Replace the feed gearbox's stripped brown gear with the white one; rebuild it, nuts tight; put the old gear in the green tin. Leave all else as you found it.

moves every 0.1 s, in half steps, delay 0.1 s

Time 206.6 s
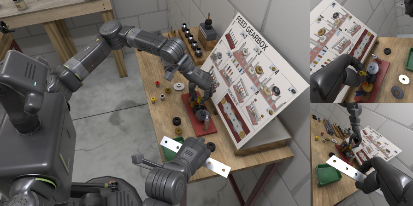C548 R519661339518593532551463578027t515525624i524566626m505567625r490543556l478542551e467640234 L532666400499600499407499537007t515465624i525444625m506443625r490457556l478458551e450627463

L498474504
L497470512
L496476530
L494486553500498500500
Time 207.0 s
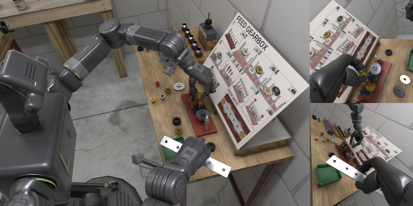C548 R519661339518593532551463578027t515525624i524566626m505567625r490543556l478542551e467640234 L532661402499600499407499537007t515465624i525444625m506443625r490457556l478458551e450625462

L489496569500496500500
L486500575500494500500
L486498579500492500500e464506531
L488498577500492500500e466504527
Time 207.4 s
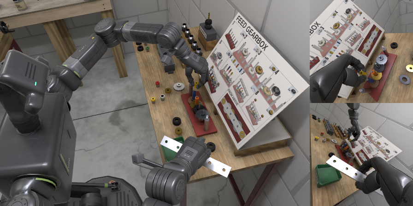C548 R519661339518593532551463578027t515525624i524566626m505567625r490543556l478542551e467640234 L530660416499600499406499534006t515465624i525444625m506443625r490457556l478458551e443627468

L492498577500494500500e468508525
L492504577500494500500e472512522
L490506577502494500500
L488504577502494500500
